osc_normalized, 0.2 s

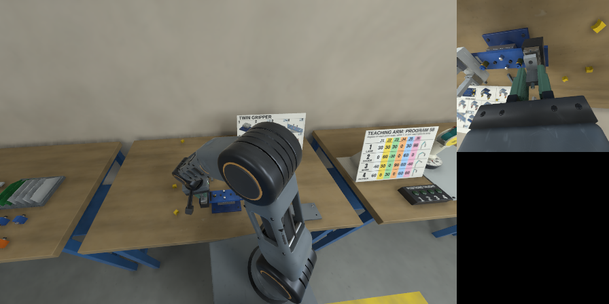R 364 209 168, 9 -15 -98, 7 99 -14, 19. Base. Head -10 46. Camera 19 153 763, 68 -12 -72, -17 -98 0

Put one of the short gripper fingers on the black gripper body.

[0.023, -0.010, 0.005, 0.000, 0.000, 0.000, 1.00, 0.000, 0.000, 0.000, 0.000, 0.000]
